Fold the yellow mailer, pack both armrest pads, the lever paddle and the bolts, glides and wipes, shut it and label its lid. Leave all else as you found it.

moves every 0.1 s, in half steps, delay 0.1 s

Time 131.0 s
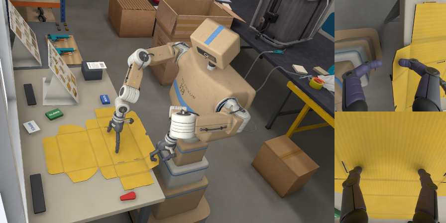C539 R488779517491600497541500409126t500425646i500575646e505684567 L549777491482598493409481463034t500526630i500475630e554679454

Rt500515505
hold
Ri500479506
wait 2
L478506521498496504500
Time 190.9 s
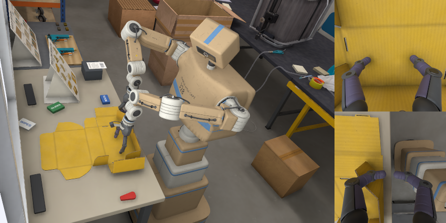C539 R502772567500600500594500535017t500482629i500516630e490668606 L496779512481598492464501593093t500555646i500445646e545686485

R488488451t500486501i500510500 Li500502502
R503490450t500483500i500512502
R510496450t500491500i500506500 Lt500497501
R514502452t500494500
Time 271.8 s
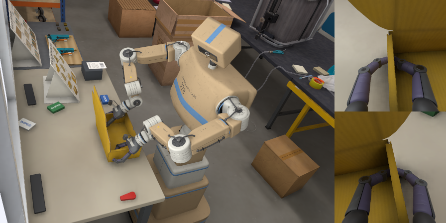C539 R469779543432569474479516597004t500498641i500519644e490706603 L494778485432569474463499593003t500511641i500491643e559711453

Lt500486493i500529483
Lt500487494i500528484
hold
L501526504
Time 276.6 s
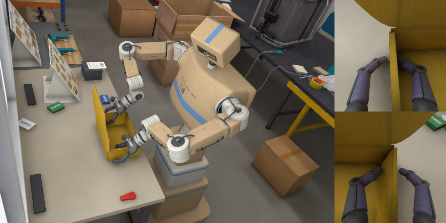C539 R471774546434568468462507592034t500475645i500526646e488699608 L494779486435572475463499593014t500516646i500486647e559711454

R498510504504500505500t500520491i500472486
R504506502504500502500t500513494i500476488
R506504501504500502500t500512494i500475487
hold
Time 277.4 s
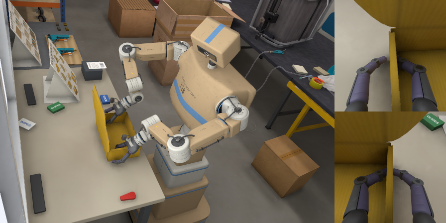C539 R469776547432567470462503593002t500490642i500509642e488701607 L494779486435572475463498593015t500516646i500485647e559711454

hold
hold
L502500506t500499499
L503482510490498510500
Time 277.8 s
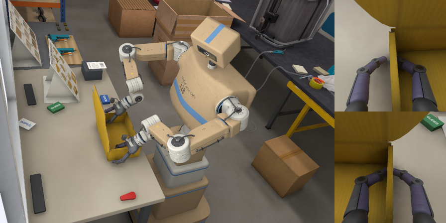C539 R469776547432567471462502593002t500490642i500509642e489701607 L494779486435572475463498593015t500516646i500485647e559711454

L501482512
R504504502 L500490510492498509500i500501500
L501498504t500492497i500511496
L503502500t500484493i500523489
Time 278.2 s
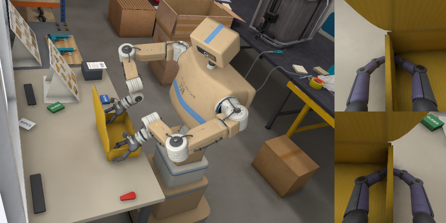C539 R469776547432567470462502593002t500490642i500509642e489702607 L494777488433569472463501593015t500517646i500485647e558714457

L504504499t500475487i500535478
L504504502t500476486i500539473
Lt500478488
Li500538474
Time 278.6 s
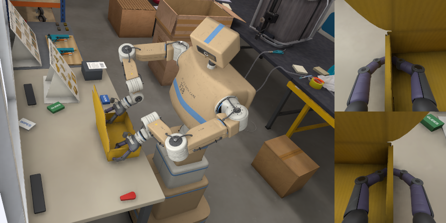C539 R469776547432567470462502593002t500490642i500509642e489702607 L494777487433568471462502592003t500509643i500489645e558714458

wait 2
R504504502500500503500 L505502504501502504500t500481490i500535478
R506502501t500519490i500471483 L505500504502502506500t500486493i500526486
R506500501498502504500t500517492i500474486 L505500504500502507500t500495498i500510496
R506498501t500515493i500477488 L505498504500502507500t500501500i500499500
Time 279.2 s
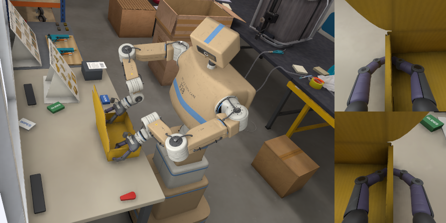C539 R469776547431566470462502593002t500490642i500510642e489702607 L494777487433568471462501592003t500509643i500489645e558714457

R504498499498500504500t500513494i500479489 L505500504500502507500
R504500499t500511495i500482491 Li500501499
R504504499t500509496i500485493 L504504502
R504508499t500508497i500487494 L504508502i500503499
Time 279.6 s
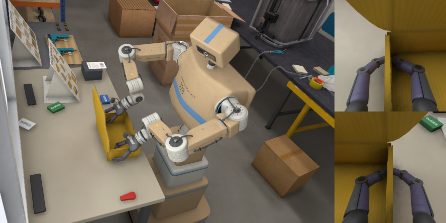C539 R470776547431565470462503593003t500490643i500510643e489702606 L494777488432568472462499592008t500510644i500486646e558714457

R504512499t500506498i500489496 L504512502i500504499
R504516499 L503516500
R504520499i500490496 L504518499t500499499i500505498
R504522499t500505498i500491497 L506520501i500506498
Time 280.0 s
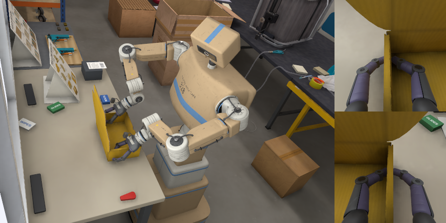C539 R470776547431566470462503593004t500490643i500510643e489702607 L494777488432568473462499592008t500510644i500485646e558713456

R504522499501500504500 L503520500
Ri500491497 Li500506498
Li500507498
Rt500506498i500490496
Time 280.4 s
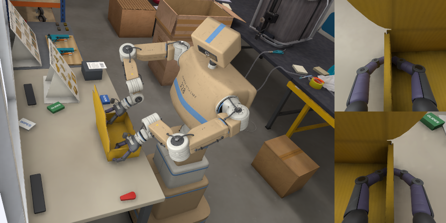C539 R470777547432567471463503593004t500490643i500511643e489701607 L494778488434570473462499592008t500510643i500486646e558713456

Li500507498
Lt500498500i500508498
Rt500509497i500486495 Lt500501501i500507498
R503520500t500517492i500475487 L501518502t500493497i500518492
Rt500523487i500467480 L501520502t500484492i500530483
R503522500i500466479 L501522502t500477487i500538475
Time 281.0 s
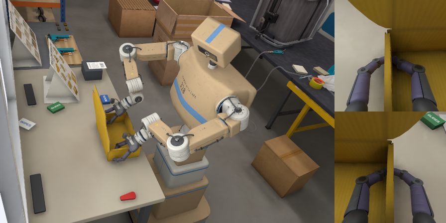C539 R470777547432567471462503593003t500490644i500510643e488701607 L494778488434570473461499592006t500510643i500488645e558713456

R503524500t500524486i500466478 L503524500t500478487i500538475
Lt500477487i500539474
R503526500 L504524502
hold
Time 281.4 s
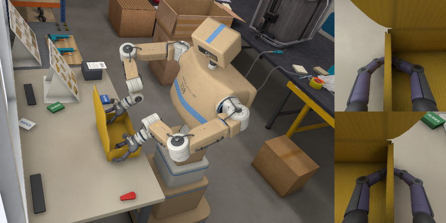C539 R470777547432567471463503593002t500491643i500510643e488701607 L494778488434570473461498592003t500508643i500488645e558713456

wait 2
R503522500t500523487i500467480
R503518500t500517491i500475486 L503526500
R503516500t500506497i500491496
R504514499t500499500i500501500 L504526502
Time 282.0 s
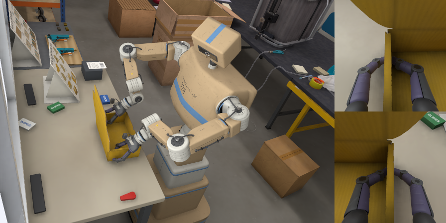C539 R470777547432567471463503593002t500491643i500510643e488701607 L494778488434570473460497592002t500507643i500488645e558713456

R504512499
R503514500
R503516500
R503520500
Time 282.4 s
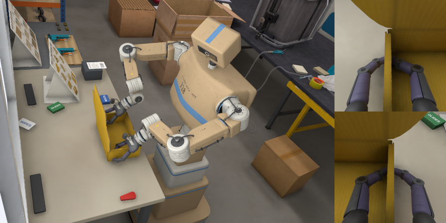C539 R470777547432567470462503593007t500489644i500513644e488701607 L494778488434570474460497592002t500507643i500488645e558713456

R502524499i500498499
R500526500i500497499
R500526500
Rt500499501i500499501
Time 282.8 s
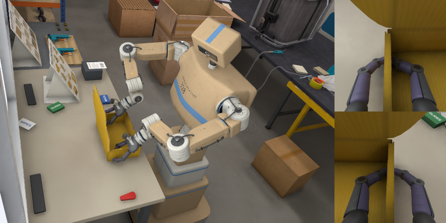C539 R470778547433569471462503593007t500489644i500513644e488700607 L494778488434570473461498592002t500507643i500488645e558713456

R502526499t500509496i500485494
Rt500519490i500472485
Rt500520489i500471483
Rt500520488i500470481
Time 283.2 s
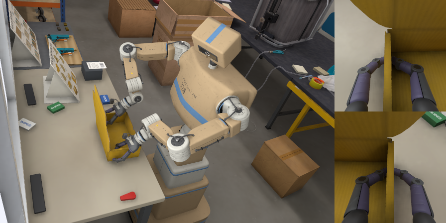C539 R470778547434569471463503593004t500490644i500511644e488701607 L494778488434570473461498592002t500507643i500488645e558713456

Rt500522487i500468479
Rt500524486i500466478
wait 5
R500508500498500514500t500512494i500481491 L502510503490504510500t500489494i500522490
R499492498501500514500t500501500i500499500 L502496503488504507500t500499500i500501500
R499484498t500498500i500502500 L501488504t500502500i500498500
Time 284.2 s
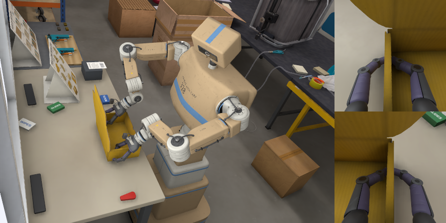C539 R470778548434570472462502593003t500491644i500510644e488701607 L494778488434570473461500592003t500508643i500488645e558714457

R499478498497502512500t500500499i500500499 L501482504497502510500t500500499i500499500
R503480500t500499499i500501499 L505480504t500502499i500499499
R504484499500500503500t500497500i500503500 L507480502498500504500t500504500i500497500
R504488499501500502500t500489501i500510501 L504486502t500512501i500491500
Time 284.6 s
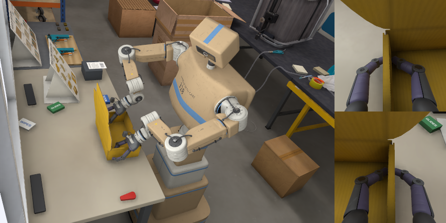C539 R469775547431567472462500593008t500488644i500513644e489703605 L494776488433568472463501593008t500510643i500485646e558714458

Rt500488502i500512502 Lt500513502i500490501
Rt500492502i500508502 Lt500509502i500494501
hold
Rt500499501 Lt500501501
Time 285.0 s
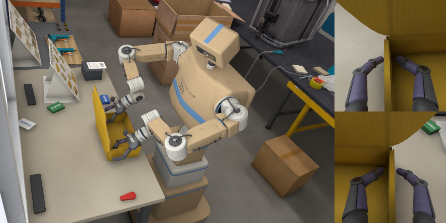C539 R469773547431567472462500593027t500478645i500522646e489702604 L494774488432568471462502593028t500522645i500477646e557714458

Rt500499500
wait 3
R504498502
R507498502 L505498504
hold
hold
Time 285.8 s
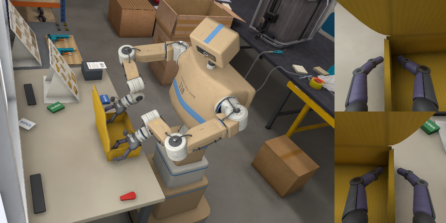C539 R469774547431567472462500593031t500476646i500524646e489703604 L494774488432568471462502593031t500524646i500476647e557714459

hold
R514472505505500486500t500498500i500503500e492452493 L513472508509502488500t500503500i500497500e470416503
R523448510510500473500t500495500i500505500e488408494 L524446505515500474500t500506500i500495500e457356502
R525438514513500468500e491396504 L529438496513498468500t500505500i500495500e478366494
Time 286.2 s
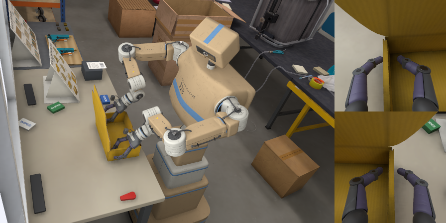C539 R471770548435572473462500593033t500475646i500525646e488699604 L495771489435572475464500593033t500525646i500475647e555708459

R525440514515502466500t500495500i500505500e497400512 L529440498514498465500t500505500i500495500e494396489
R525442516515500466500t500496500i500504500e504406519 L527440500514498465500t500504500i500496500e504408489
R524444519515500466500t500495500i500506500e509412526 L528440501515498466500t500505500i500494500e508414491
R522448519513500470500t500496500e512426523 L527446502513500470500t500504500e512430493
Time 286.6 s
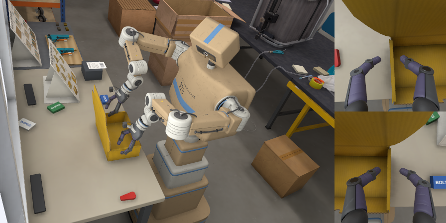C539 R476760551452585480462500593044t500469646i500530647e488677606 L501760489453586481462500593044t500531646i500470647e552683457

R518454514511500474500e513442518 L523454500512500473500e510444497
R512466509508500481500e510460510 L517468500507500480500e508460501
R507482502504500489500e508478504 L508482501504500489500e502478503
R503490500502500493500e506484501 L504490499e502484503
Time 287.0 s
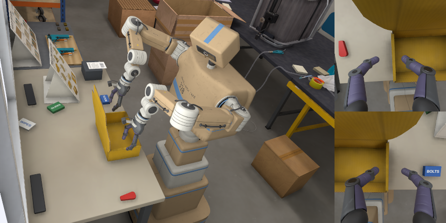C539 R480751554468594487462500593052t500465646i500534646e490664609 L506751489470595488462500593052t500535646i500466647e554670457

R503494500e503488498 L504494499500500497500e504490502
Le500496503
hold
hold
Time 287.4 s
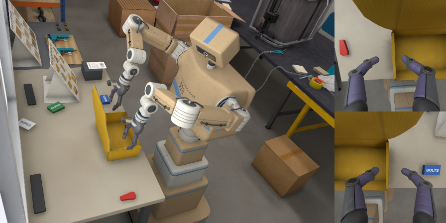C539 R480750554471595488462500593052t500465646i500534646e492661609 L506750489472595489462500593052t500535646i500466647e555667457

hold
hold
hold
L502498499
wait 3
R507498512499514496500 L518492481506486501500e517490480
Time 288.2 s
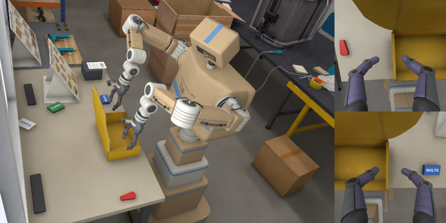C539 R480750554471595488462500593052t500465646i500534646e491661609 L506750489472595489462500593052t500535646i500466647e555667457

R514498525498530491500 L534486459510470500500e532474466
R518498527498534491500e504494509 L540484453512466499500e537466462
R515498526498534491500e506484505 L538484454512466499500e536466465
R515498526498534491500e503490508 L538488454512464499500e537480462
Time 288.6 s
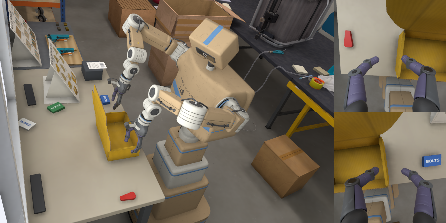C539 R481750558474596491476503597052t500465646i500534646e492660612 L510749483474596489449496586052t500535646i500466647e561662451

R515498526498532491500 L536492455513464498500t500502500i500498500
R514500529498532491500 L537494452513466498500
R514500529498534491500t500496500i500503500 L537494452510466497500t500505500i500495500
R517500530500534490500 L538496451510464497500
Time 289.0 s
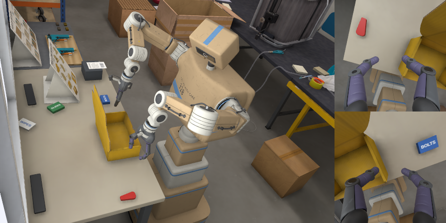C539 R485751565479598496505505600052t500465646i500534646e492659615 L519747472478597493426488566055t500536646i500465647e569660442

R517498530499534488500t500497500i500503500 L536500451512464499500t500505500i500494500
R516498528497534490500 L534502449512466499500t500504500
R514498529498534491500 L534504449512466499500t500505500i500494500
R516500531500532490500e504494519 L534504449509466498500t500505500i500495500
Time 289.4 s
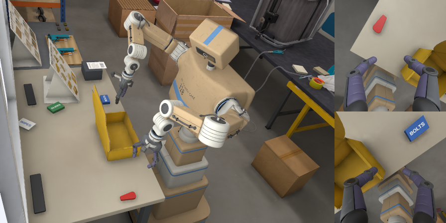C539 R488751571486599499531506595058t500462646i500537646e492660620 L526747461480598496411484543065t500541646i500459647e579662432

R517500530500534490500e507486520 L534504449510464497500t500505500i500495500
R516498528498534491500e505494524 L533502450512464499500t500505500i500495500
R516498528497534490500e503502530 L532502449512464499500t500505500i500494500
R516498531497534490500 L533502450510466500500t500505500i500494500
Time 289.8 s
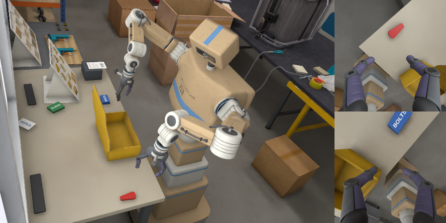C539 R491751577493600501555504584058t500462646i500537646e493659625 L533748449482598499403482516077t500547646i500454647e590666424

R513498528498532491500 L533504450510466500500t500505500i500495500
R510498517501518494500 L534504452512466499500t500505500i500495500
L534502449510466497500t500504500i500496500
R501498502 L532502449509466498500t500505500i500494500e542510489
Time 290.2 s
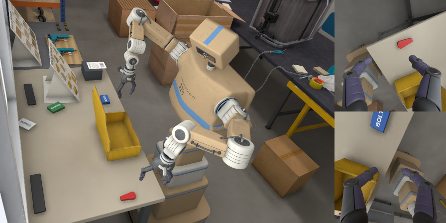C539 R494751583499600500571501570058t500462646i500537646e494660632 L540749438482598503402483488089t500553646i500448647e602670419

L532502449512464499500t500504500e537510492
L533504450512464499500t500506500i500494500e537514492
L533504450510466500500
L534504449510466500500t500506500i500494500
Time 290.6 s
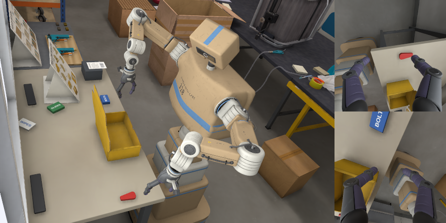C539 R494751583499600500571500570058t500462646i500537646e494660632 L546751427482598507409486461101t500559646i500442647e611673417

L534504449510466497500
L534504449510464497500t500506500i500494500
L533504450510464500500
L533502450510466500500t500506500i500494500
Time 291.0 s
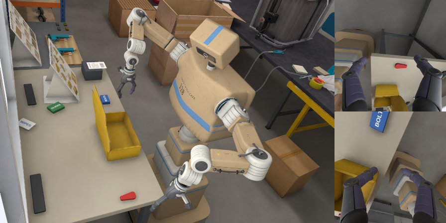C539 R494751582499600500571500570058t500462646i500537646e494660632 L553752415481597511422492437113t500566646i500436647e619677416

L531502452509466498500
L532502449509464498500t500506500i500494500
L528502454509468498500
L518500474506480498500
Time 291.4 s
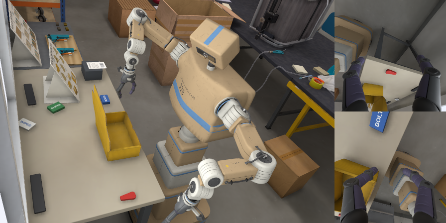C539 R494751582499600500571500570058t500462646i500537646e494660632 L560753403478597514442498419126t500572646i500429647e624679416

hold
hold
L500496503
hold
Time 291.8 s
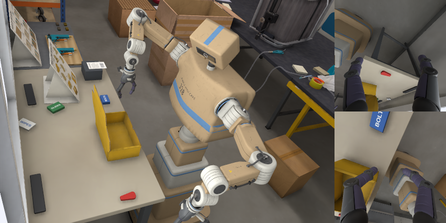C539 R494751582499600500571500570058t500462646i500537646e494660632 L562754399477596515450501414126t500575646i500426647e624680416

hold
hold
L499496506
R499498506
hold
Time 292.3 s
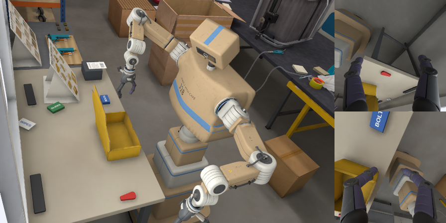C539 R494751582499600500571500570058t500462646i500537646e494660632 L562754399477596514449501414126t500575646i500426647e624680416

L500496503
hold
hold
B501500497
